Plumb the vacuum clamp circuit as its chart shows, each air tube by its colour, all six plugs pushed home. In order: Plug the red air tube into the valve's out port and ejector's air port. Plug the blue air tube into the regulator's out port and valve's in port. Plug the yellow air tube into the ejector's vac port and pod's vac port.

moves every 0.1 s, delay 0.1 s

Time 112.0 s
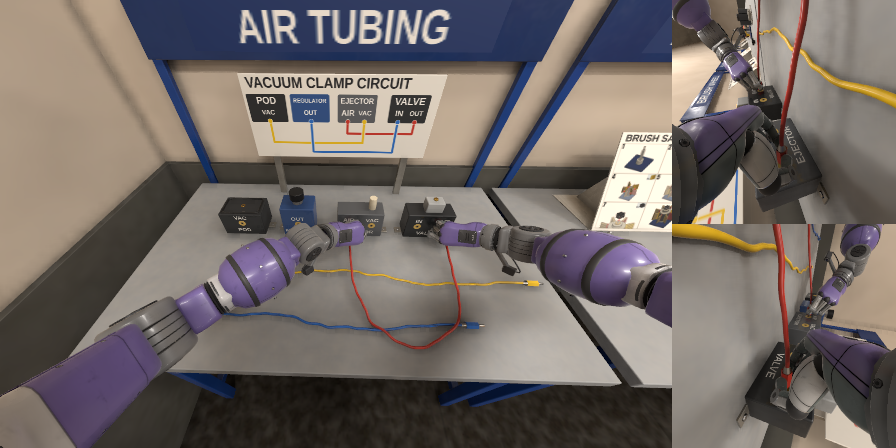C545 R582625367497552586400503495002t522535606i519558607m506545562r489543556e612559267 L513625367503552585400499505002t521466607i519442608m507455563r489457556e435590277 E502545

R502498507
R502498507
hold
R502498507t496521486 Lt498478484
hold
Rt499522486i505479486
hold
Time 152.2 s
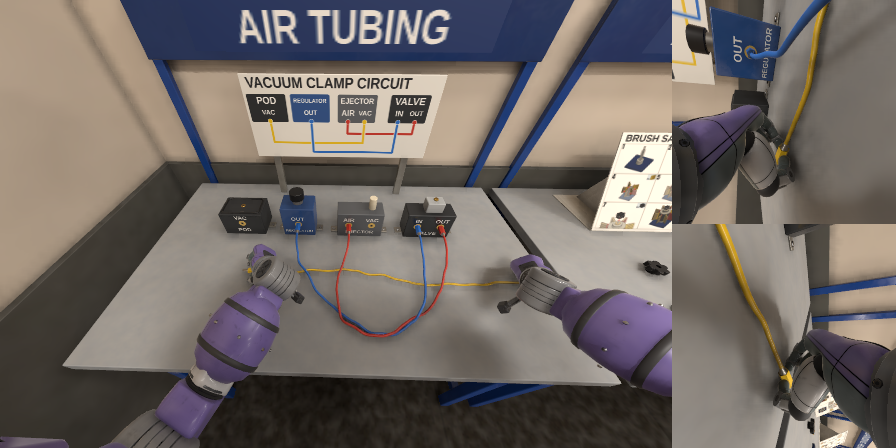C545 R636636327571571497505500600002t518534606i519558607m507544564r490543556e619569239 L444636336430571504495500400002t518466606i519442607m507456564r490458557e442608244 E502545

Rm500501499r500501500
hold
R499500500 L500501500
R499497501 L500499500
R500493503500498500500 L499495501500502500500
R499487504500495499500t501511494i501489494m500500499r500500499 L499490503500504500500t501487493i502513492m500499499r500499499
R497484506500491499500t501507496i501493496 L500487503500506501500t500492496i501509495
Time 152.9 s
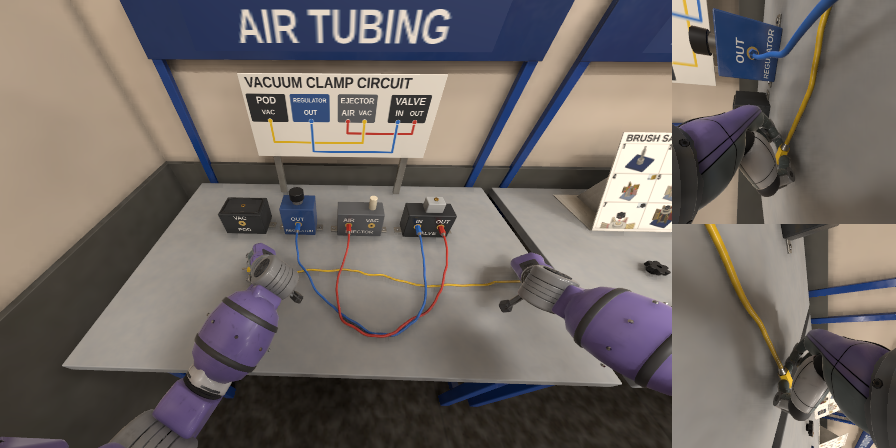C545 R635633328571570499501500600003t518534606i518558607m507545563r490543556e620567238 L444634337430571506492500400003t518466606i519442607m506455563r490457556e441607244 E502545

R496483508500487498500t500506497 L500485504501508502500t500495497i500507496
R496483508501484498500t500506497i501493497 L500485505501511502500
R495484508501483498500 L500485506500514502500i501507497
R491484508500482498500t500507496i501492496 L499485506500516502500
R487486509500482498500i501493496 L498486506501516502500t500493497i502508496
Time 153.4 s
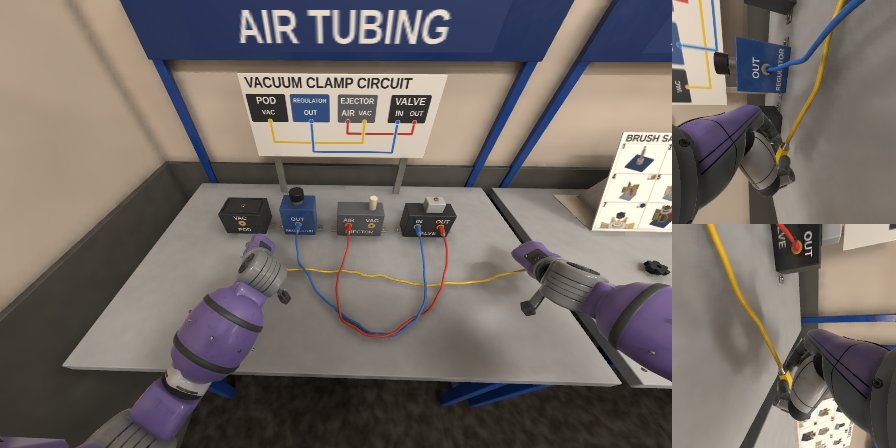C545 R633625333571568518475500597003t518534606i518558608m507545562r490543555e624560236 L444626340430568520472500404003t518466606i518442607m506455562r490457555e435606244 E502545

R480489510501481498500t500508496i502492496 L497487506501516502500t500492496i502509495
R473493510502482498500t500507496 L497490505501515501500t500493496
R466494510502482498500t500506497i501493497 L497492505501515501500t500493497i501508496
R462496510501482498500 L496495506501515502500t500494497i501507496
R460496510501482498500i501493496 L494496506502516502500
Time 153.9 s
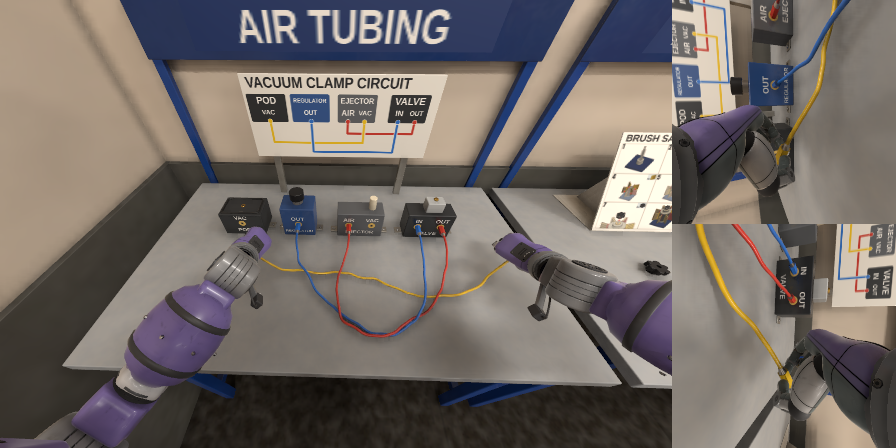C545 R616619340562563546441500580003t518534606i518558608m507545562r490543555e625556236 L442620344437565543443500418003t518466606i519442607m506455562r490457555e418600243 E502545

R462497509502482498500t500507496e499501507 L494497506502516501500
R460498509502482499500t501509495i502491495 L494497506501516501500i501508496
R459498509502482499500t501511494i502489494 L494498506501515501500i501507496
R455498508502483499500t501512494i502488493 L494497506502516501500t500492496i502509495
R453499505501484499500t501514492i502486491 L494498505502516501500t500494497i502508496
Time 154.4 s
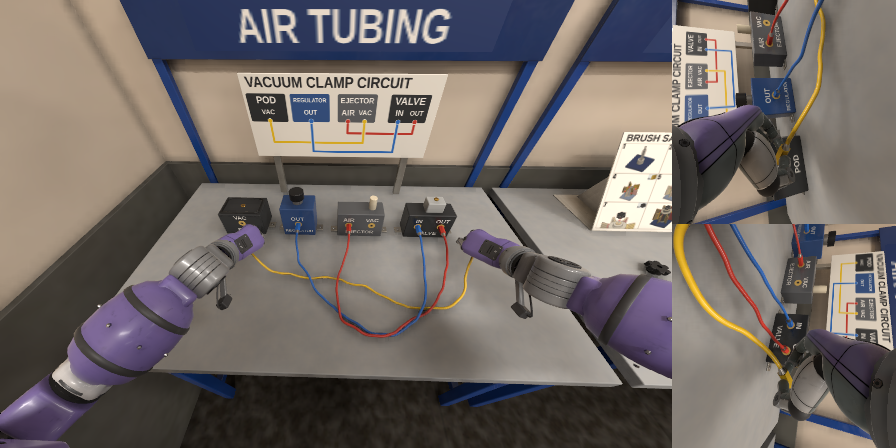C545 R595617345547560565419500559003t518534606i519558608m507545562r490543555e624558239 L440618348450562560423500436003t518466606i518442607m506455562r490457555e406592242 E502545

R451500505502484499500t501515491i503485490 L493499505502516501500
R449501505502485500500 L492499504502516501500t500492496i501509495
R449501505502485500500i502485491 L491500503501515501500t500490495i501511494
R448500505502485499500t501511495i502489494 L491500503501516500500t501488494i502512493
R453501506501487499500t501512494i502488493 L492501503502515500500t501487493i503514492
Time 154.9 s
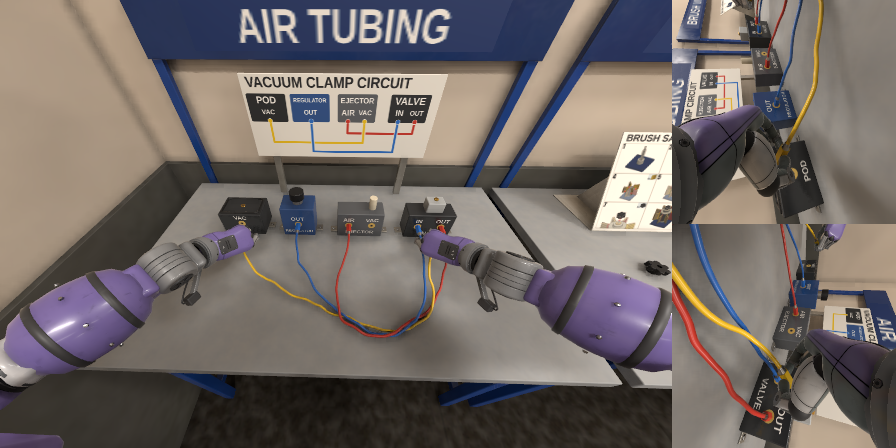C545 R567617348527556578406500533002t518534606i518558607m507545562r490543555e620563247 L437617350469558575408500462003t518466606i518442607m506455562r490457555e393576244 E502545

R457501507501488500500t502513493i503487492 L493501504502515500500t500488494i501512493
R463501506501490500500t501512494i502488493 L494502504501513500500t501487493i501513492
R474501505501493500500t501510495i502490494 L496501504501510500500t501485492i503514491
R482502504500495500500t501508496i502491495 L497501503501507500500t501487493i503512492
R485501504500496501500t501507497i502492496 L493501504501505500500t501486492i503514491
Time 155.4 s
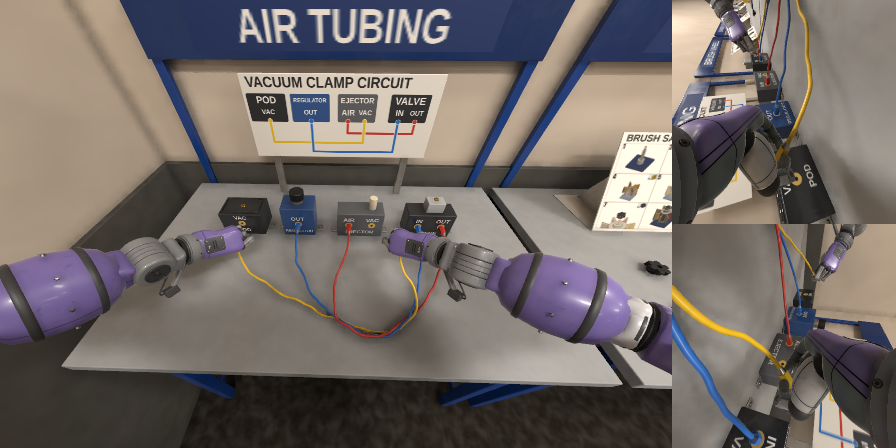C545 R545618351512555583401500514003t518534606i518558608m507545562r490543555e613567259 L434618353488555583401500485002t518466606i518443607m506455562r490457555e385554254 E502545

R486501505501497501500t500506497i501493496 L495503503500505500500t501488493i503513492
R486502504500497500500 L495502503500505500500t500486493i503514492
R482501505500496500500 L495503505500506501500t500487493i503513492
R476501508501495500500t501506497 L494503509501508501500t500492496i502509495
R476503509501495500500 L495503510501509500500t499495498i501506497
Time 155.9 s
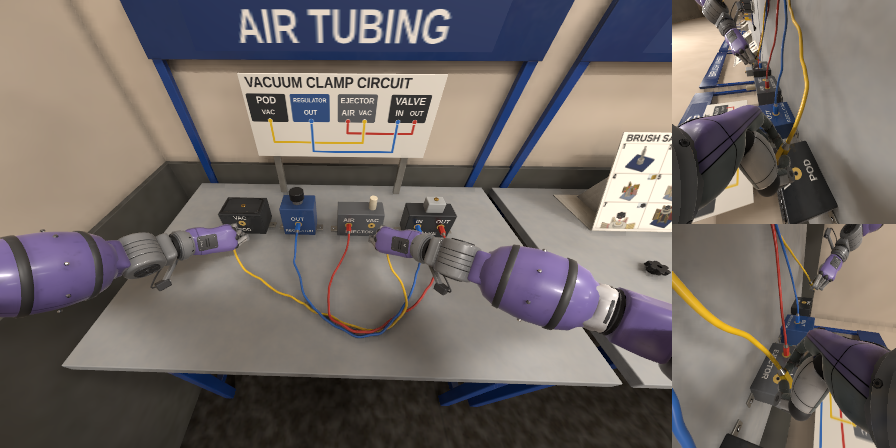C545 R535619355505554584400500506003t518534606i518558608m507545562r490543555e608568266 L431619357497553585400500496002t518466606i518443607m506455562r490457555e387544264 E502545

R483502507500496500500 L496503507500507500500i501507496
R490500503 L498502504
R497500500 L499501501499501501500
hold
hold
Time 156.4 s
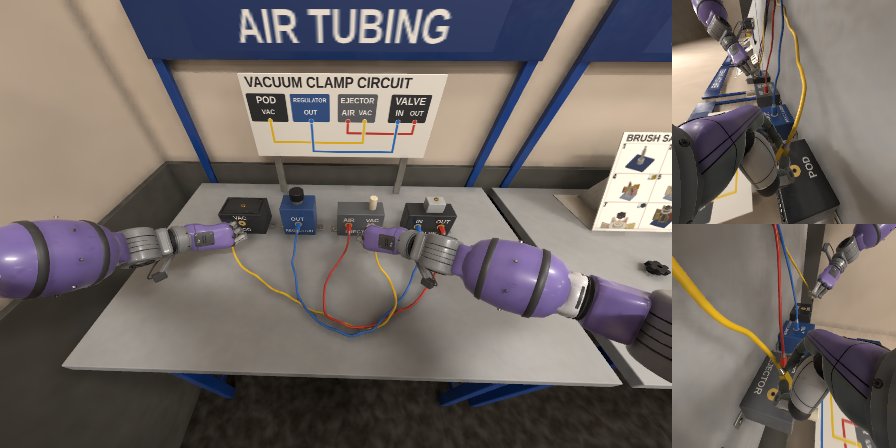C545 R530619357502554584400500503003t518534606i518558608m507545562r490543555e605568269 L430619359502554584400500503003t518466606i518442608m506455562r490457555e389542268 E502545

hold
hold
hold
L500500500
hold
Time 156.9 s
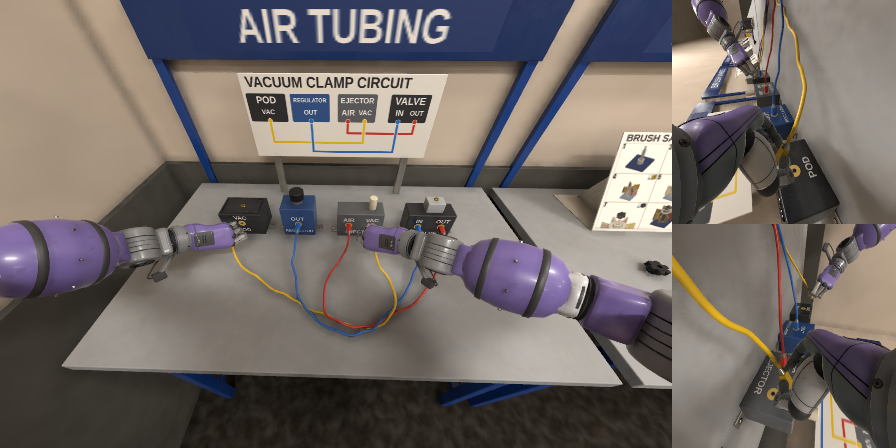C545 R530619357502554584400500503003t518534606i518558608m507545562r490543555e605568269 L430619359502554584400500503003t518466606i518442608m506455562r490457555e389542268 E502545

hold
hold
hold
hold
hold
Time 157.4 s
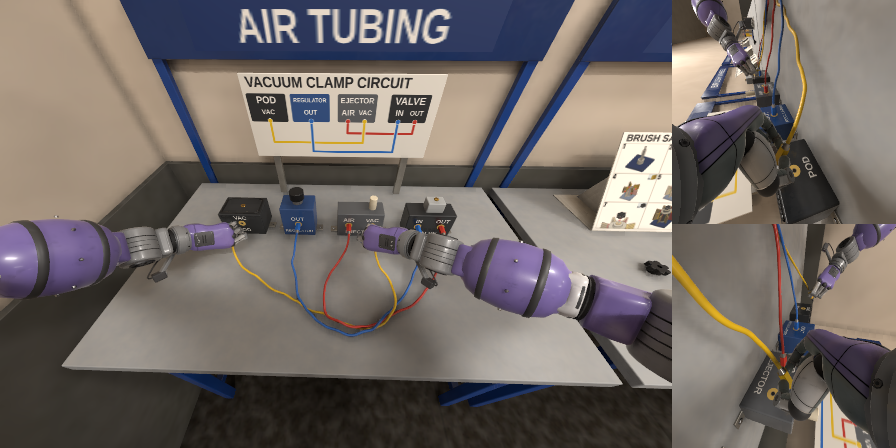C545 R530619357502554584400500503003t518534606i518558608m507545562r490543555e605568269 L430619359502554584400500503003t518466606i518442608m506455562r490457555e389542268 E502545

hold
hold
hold
hold
hold
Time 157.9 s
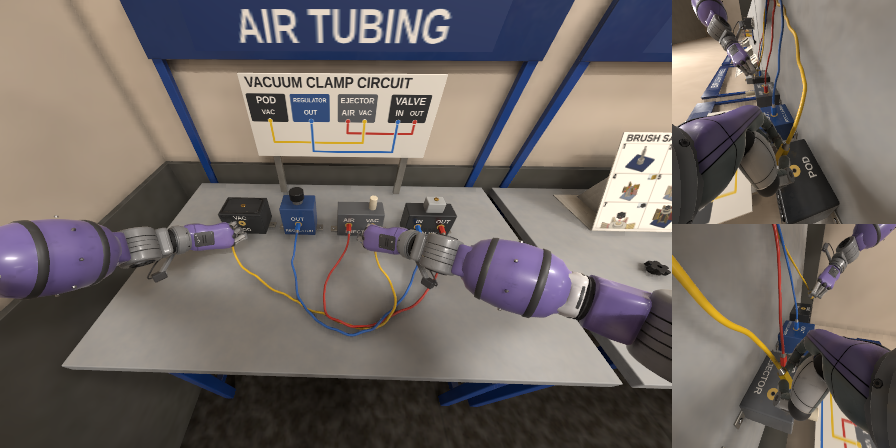C545 R530619357502554584400500503003t518534606i518558608m507545562r490543555e605568269 L430619359502554584400500503003t517466606i518442608m506455562r490457555e389542268 E502545

hold
hold
hold
hold
hold
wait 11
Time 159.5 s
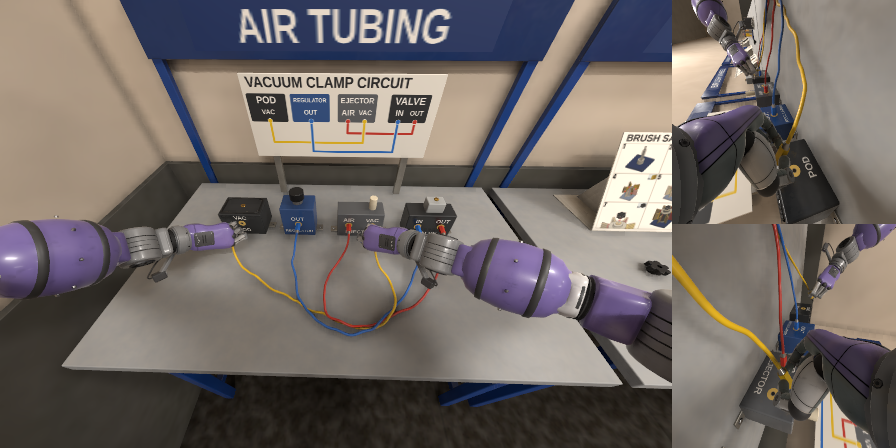C545 R530619357502554584400500503003t518534606i518558608m507545562r490543555e605568269 L430619359502554584400500503003t517466606i518442608m506455562r490457555e389542268 E502545

hold
hold
hold
hold
hold
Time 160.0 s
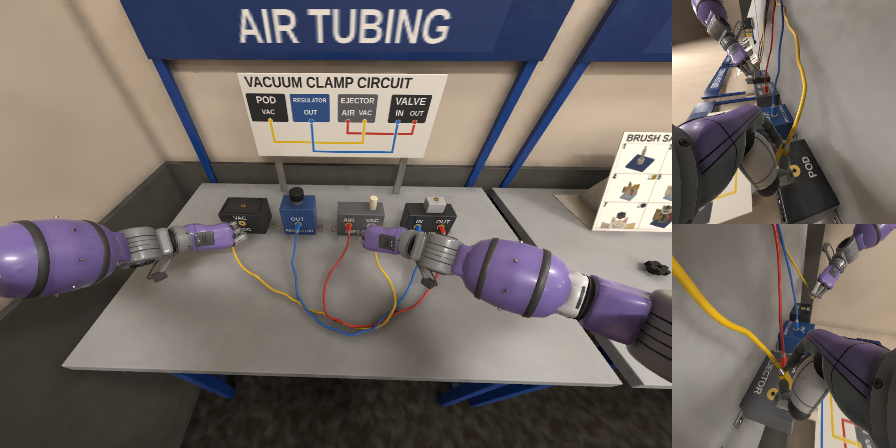C545 R530619357502554584400500503003t518534606i518558608m507545562r490543555e605568269 L430619359502554584400500503003t517466606i518442608m506455562r490457555e389542268 E502545

hold
hold
hold
hold
hold
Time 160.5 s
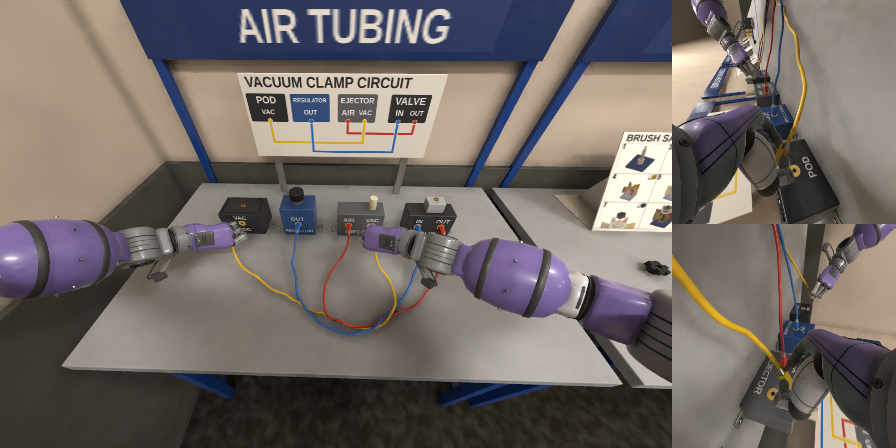C545 R530619357502554584400500503003t518534606i518558608m507545562r490543555e605568269 L430619359502554584400500503003t517466606i518442608m506455562r490457555e389542268 E502545

hold
hold
hold
hold
hold
